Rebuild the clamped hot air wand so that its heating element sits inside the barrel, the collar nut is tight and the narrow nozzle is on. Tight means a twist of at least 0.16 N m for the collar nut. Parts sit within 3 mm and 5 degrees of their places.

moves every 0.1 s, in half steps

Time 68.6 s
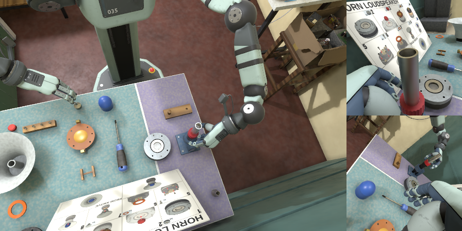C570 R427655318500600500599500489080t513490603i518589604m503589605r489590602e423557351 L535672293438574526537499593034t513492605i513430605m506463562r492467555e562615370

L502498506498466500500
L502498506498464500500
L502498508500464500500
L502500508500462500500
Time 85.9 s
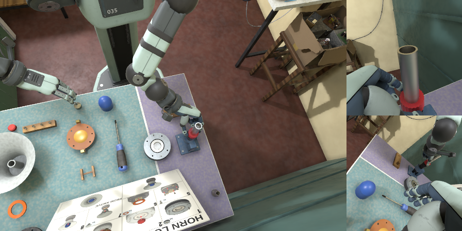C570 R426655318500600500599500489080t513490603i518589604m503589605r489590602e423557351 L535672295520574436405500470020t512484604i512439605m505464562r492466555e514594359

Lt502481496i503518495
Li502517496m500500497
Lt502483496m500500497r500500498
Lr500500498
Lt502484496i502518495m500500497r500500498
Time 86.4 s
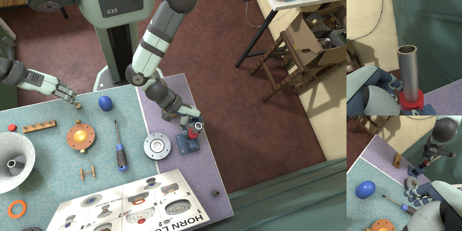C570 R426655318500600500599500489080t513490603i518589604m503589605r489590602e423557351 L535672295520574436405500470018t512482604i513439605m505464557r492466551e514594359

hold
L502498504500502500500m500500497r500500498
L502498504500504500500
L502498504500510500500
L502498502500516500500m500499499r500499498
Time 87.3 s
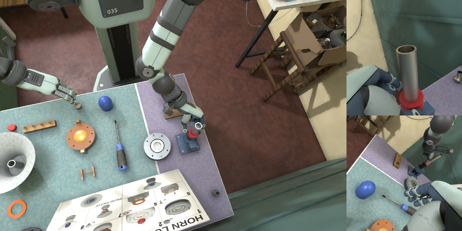C570 R426655318500600500599500489080t513490603i518589604m503589605r489590602e423557351 L535672295506575434400500492018t513482604i512440605m505463553r492465547e520588361

L504498502498532500500
L504500502498534500500
L504500502500534500500
L504500502502534502500
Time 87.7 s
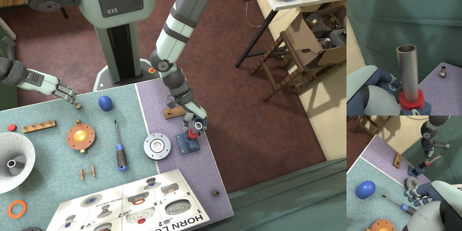C570 R426655318500600500599500489080t513490603i518589604m503589605r489590602e423557351 L535673295490574434401501516019t513482604i512440605m505462552r492465547e528584365

L504500500500534502500
L504500500500534500500
L502498500500528500500
L502498500500520500500
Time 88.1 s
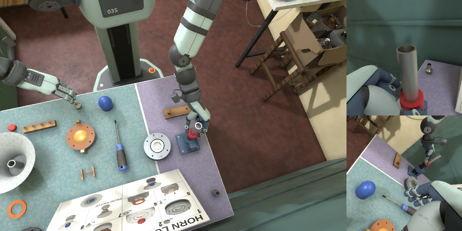C570 R426655319500600500599500489080t513490603i518589604m503589605r489590602e423557351 L535673295475575438407500538019t513482604i512440605m505462552r492465547e537581369

L502500502500514500500
L500500502500510500500
L500500502500510502500t500483496r500499499
L500500502500512502500
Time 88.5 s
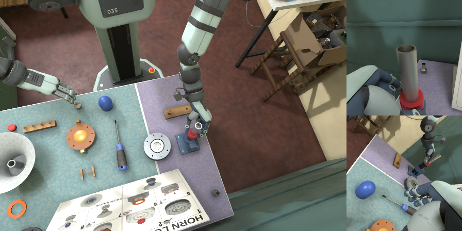C570 R426655318500600500599500489080t513490603i518589604m503589605r489590602e423557351 L536673295470575440411500545019t514482604i512440605m505462552r492464547e541581371

L502500500500518500500
L502500500500526500500
L504498500500532500500
L504498500500534500500
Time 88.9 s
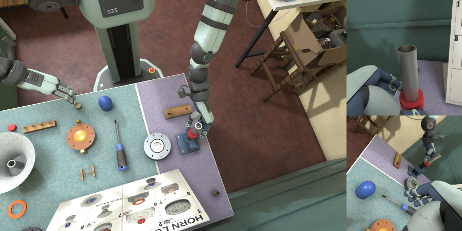C570 R426655319500600500599500489080t513490603i518589604m503589605r489590602e423557351 L536673295460575447420500560019t513482604i512440605m505462552r492464546e548581374

L502498500500528500500
L500498500500520500500
L500498500500514500500
L500498502500512500500
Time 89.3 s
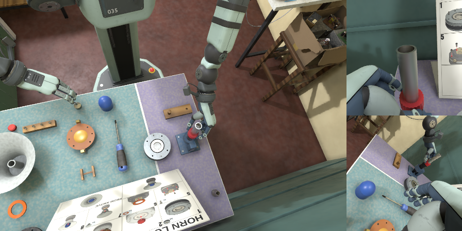C570 R427655318500600500599500489080t513490603i518589604m503589605r489590602e423557351 L536673295452575454430500572019t513482604i512440605m505462552r492464546e552582377

L500498502500510500500
L500498500500512502500
L500498500500518502500
L500498498500526500500
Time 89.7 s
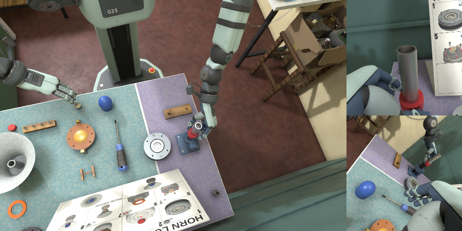C570 R427655318500600500599500489080t513490603i518589604m503589605r489590602e423557351 L536673295448575459438500578019t513482604i512440605m505462552r492464546e555583378

L502498498500532500500
L502498498500534500500
L502498498498534500500
L502498500498534500500
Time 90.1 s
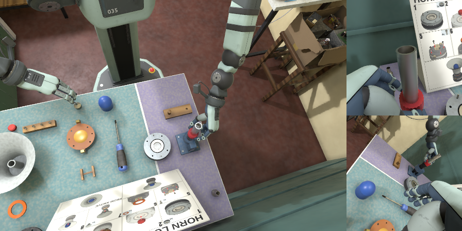C570 R427655318500600500599500489080t513490603i518589604m503589605r489590602e423557351 L536673295440575472458500591019t513482604i512440605m505462552r492464546e559587379

L502498498500534500500
L500498498500534500500t500483496
L500498498500534500500
L500498498500534500500
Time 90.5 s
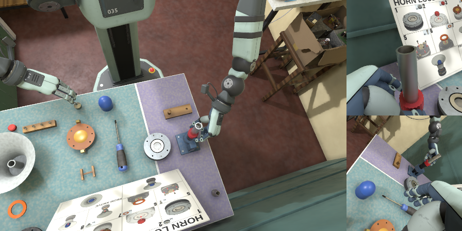C570 R427655318500600500599500489080t513490603i518589604m503589605r489590602e423557351 L536673294435575488481500598019t513482604i512440605m505462552r492464546e561592377

L500498498500532500500
L500498498500532500500
L500498498500534500500
L498500498500534500500
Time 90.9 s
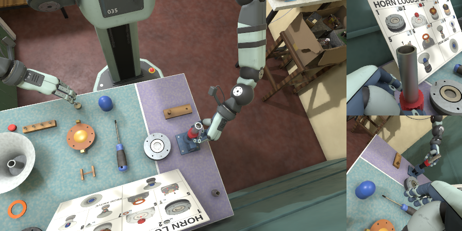C570 R426655319500600500599500489080t513490603i518589604m503589605r489590602e423557351 L536673294434575504505500600019t513482604i512440605m505462552r492464546e562599374

L498500498500534502500
L498500498500534502500
L498500498500532500500
L496498498500530500500
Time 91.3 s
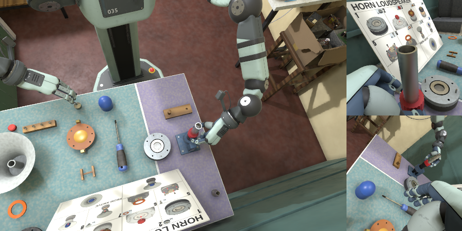C570 R427655319500600500599500489080t513490603i518589604m503589605r489590602e423557351 L536673294436574520529499596019t513482605i512441605m505462552r492464546e562611371

L496498500500528500500
L496498502498522500500
L498498502498516500500
L500498504500510500500
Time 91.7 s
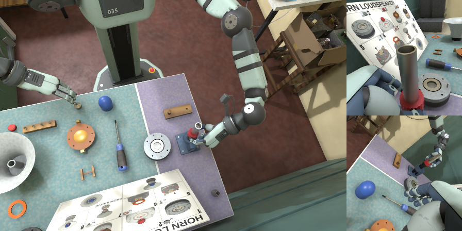C570 R427655318500600500599500489080t513490603i518589604m503589605r489590602e423557351 L536673294441575530545500589019t513483605i512441605m505462552r492464546e560622368

L500498504
L500498504500502500500
hold
hold
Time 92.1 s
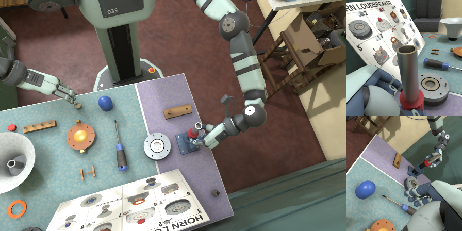C570 R426655318500600500599500489080t513490603i518589604m503589605r489590602e423557351 L536673294441575531547500588019t513482605i512441605m505462552r492464546e559624367

Lt499484496i502514497
Lt499493499i501506499
Lt500501500i500499500
hold
Lt500501500
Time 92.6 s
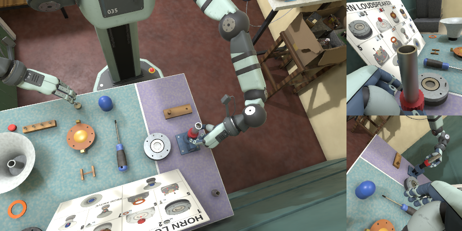C570 R427655318500600500599500489080t513490603i518589604m503589605r489590602e423557351 L536673294441575531547500588022t513484605i512438605m505462552r492464546e559624367

Lt500501500i500500499
Lt500502500i500499500
Lt500506500i500495500m500501502r500501501
Lt500508500i500490501m500501505r500501504
Li501492500m500502506
Lm500501506r500501504
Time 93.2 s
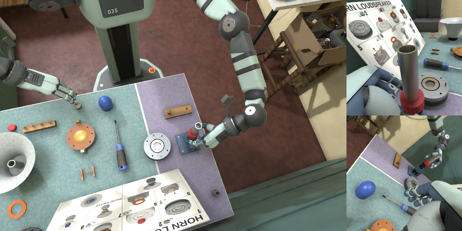C570 R427655318500600500599500489080t513490603i518589604m503589605r489590602e423557351 L536673294441575531547500588032t513491605i512430606m505463556r492465549e560624367

Lt500501500i500499500m500500505r500501505
Lm500500504
L498498504500498500500r500501504
L498498504500494500500
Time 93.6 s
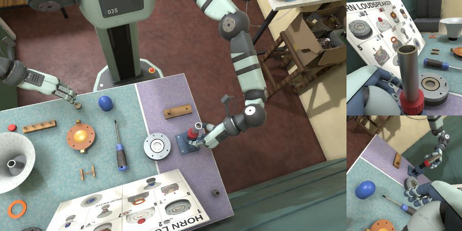C570 R427655318500600500599500489080t513490603i518589604m503589605r489590602e423557351 L536673294441575531546500589034t513492605i512429605m505464562r492466554e560623367

L498498504500488500500
L498496504500482500500
L498496506500474500500
L500498506500468500500
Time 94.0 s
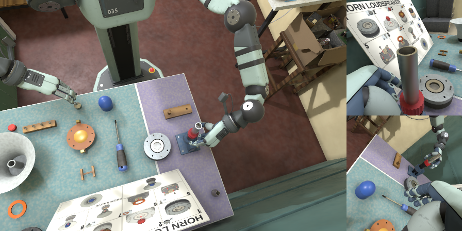C570 R427655318500600500599500489080t513490603i518589604m503589605r489590602e423557351 L536672294438574524535499594033t513492605i512429606m505464562r492466555e562614369

L502498506500464500500
L502498506500464500500
L502498506500464500500
L502498506500462500500
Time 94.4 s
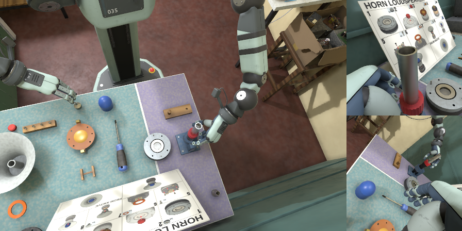C570 R427655319500600500599500489080t513490603i518589604m503589605r489590602e423557351 L536672294433574507510499600033t513492605i512429606m505464562r492466555e562601373

L502498506498462500500
L500498508498464500500
L500498506500464500500
L500498506500464500500
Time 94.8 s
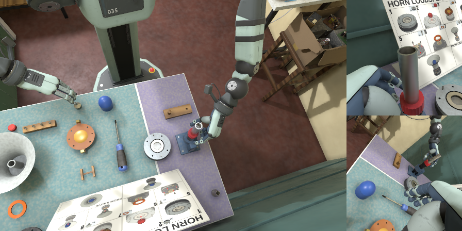C570 R427655319500600500599500489080t513490603i518589604m503589605r489590602e423557351 L536672294434574488483500598033t513492605i512429606m505464562r492466555e560592376

L500498506500464500500
L498498506500462500500
L498498506500462500500
L498498506500464500500
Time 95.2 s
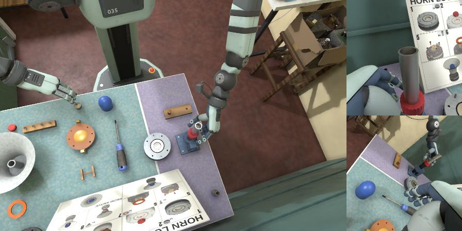C570 R427655318500600500599500489080t513490603i518589604m503589605r489590602e423557351 L536672295439574471457500590033t513492605i512429606m505464562r492466555e558586378

L498498506500464500500
L498498506500464500500
L498498506500462500500
L496500506500462500500
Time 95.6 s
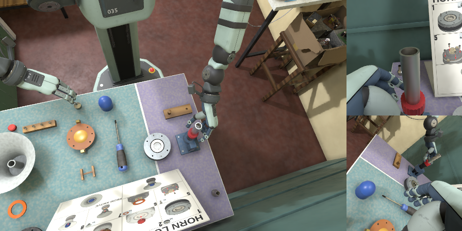C570 R427655318500600500599500489080t513490603i518589604m503589605r489590602e423557351 L536672295449574456435499576033t513492605i512429606m505464562r492466555e553582377

L498500504500464498500
L498500504500464498500
L498498506500462500500e447492477
L496498506500462500500
